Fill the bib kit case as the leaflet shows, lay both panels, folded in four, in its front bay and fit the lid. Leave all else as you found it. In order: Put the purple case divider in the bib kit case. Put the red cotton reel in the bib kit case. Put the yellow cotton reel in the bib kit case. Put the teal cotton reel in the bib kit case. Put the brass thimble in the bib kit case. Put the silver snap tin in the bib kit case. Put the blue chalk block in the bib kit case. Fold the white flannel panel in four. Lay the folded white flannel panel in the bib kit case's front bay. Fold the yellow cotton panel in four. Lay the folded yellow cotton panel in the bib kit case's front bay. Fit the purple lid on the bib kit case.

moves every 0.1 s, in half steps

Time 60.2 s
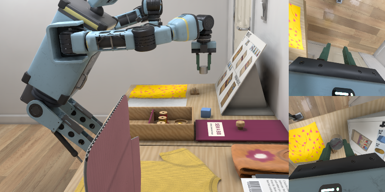C517 R564589646500600501599500486038e497544610 L510570724501600500509500600040e500531798

R500496500
R500500500
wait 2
B500498500
B500495500
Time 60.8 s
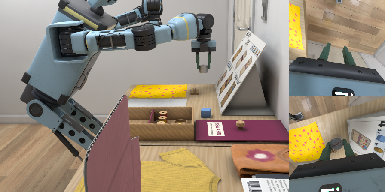C517 R564588645500600501599500486038e497544610 L510570723501600500509500600040e500531798

B500490500
B500486500
B500483500
B500479499
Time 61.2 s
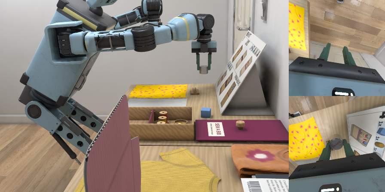C517 R564588640500600501599500486038e496544605 L510570718501600500509500600040e499531793

B500476499
B500473500
B500470500
B500468500
